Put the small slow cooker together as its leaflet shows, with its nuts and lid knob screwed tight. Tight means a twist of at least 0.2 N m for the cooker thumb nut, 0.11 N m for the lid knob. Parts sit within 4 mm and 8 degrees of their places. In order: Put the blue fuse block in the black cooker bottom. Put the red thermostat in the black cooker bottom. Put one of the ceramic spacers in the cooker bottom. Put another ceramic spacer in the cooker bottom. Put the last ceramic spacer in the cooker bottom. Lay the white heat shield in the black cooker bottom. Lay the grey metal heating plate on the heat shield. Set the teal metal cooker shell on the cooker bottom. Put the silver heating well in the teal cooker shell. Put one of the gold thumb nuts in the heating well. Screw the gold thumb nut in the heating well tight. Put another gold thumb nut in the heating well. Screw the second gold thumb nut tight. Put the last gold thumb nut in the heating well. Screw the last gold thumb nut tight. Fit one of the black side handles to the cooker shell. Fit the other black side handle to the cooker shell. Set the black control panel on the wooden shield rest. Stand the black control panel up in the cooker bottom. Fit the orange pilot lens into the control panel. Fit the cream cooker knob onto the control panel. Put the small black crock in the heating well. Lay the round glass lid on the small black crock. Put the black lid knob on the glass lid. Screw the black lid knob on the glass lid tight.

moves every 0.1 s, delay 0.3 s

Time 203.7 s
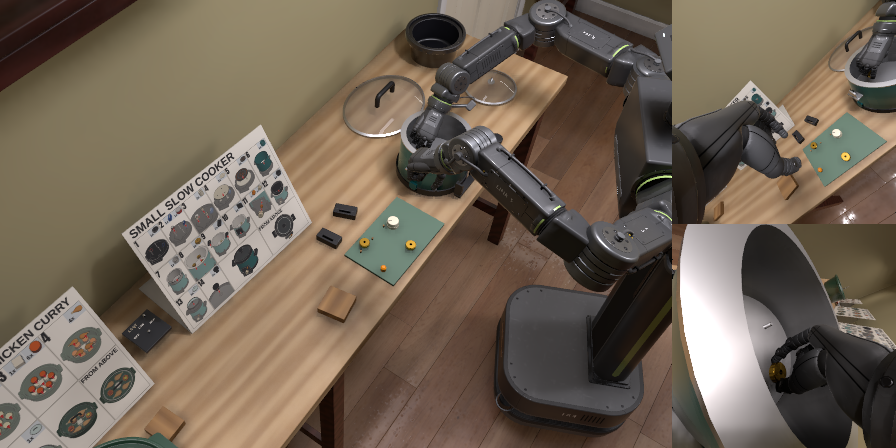C553 R548835565475596509463499407008t503523605i522551605m506537557r492535552l482534546e629774619 L538772482500600500576500435020t513483604i513438605m506463562r491466555l481466549e605740411

Rt511514496
hold
Rt505498500i499503500
Rt503495500i499505500
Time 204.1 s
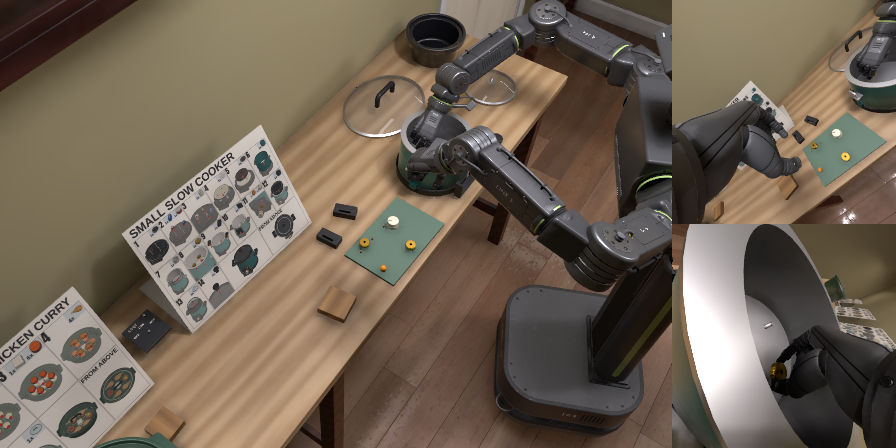C553 R548835565475596510463500407011t510521605i514554605m506537557r492535552l482534546e629774619 L538772482500600500576500435020t513483604i513438605m506463562r491466555l481466549e605740411

Rt501496500
Rt495498500i505503500
Rt488502500i511499500
Rt485506500i515494500
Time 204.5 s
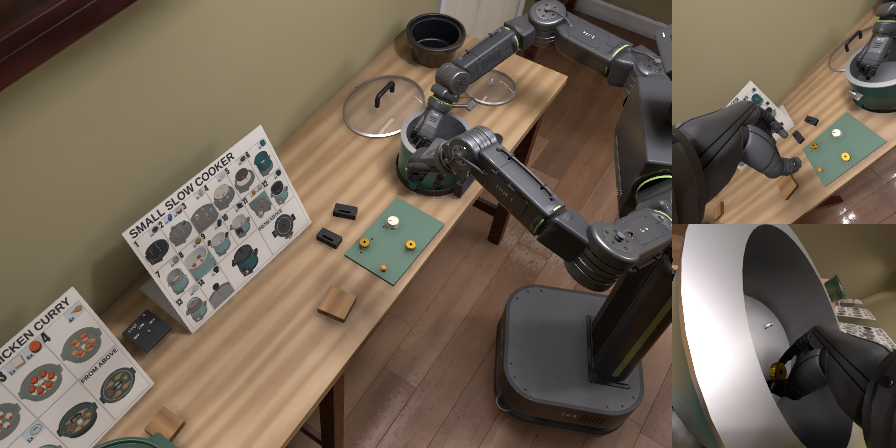C553 R548835565475596510463500407017t514518605i512558605m506537558r492535552l482534546e629774619 L538772482500600500576500435020t513483604i513438605m506463562r491466555l481466549e605740411

Rt488508500i510493500
Rt497509500i503491499
Rt506512499i495488497
Rt511514499i493487496
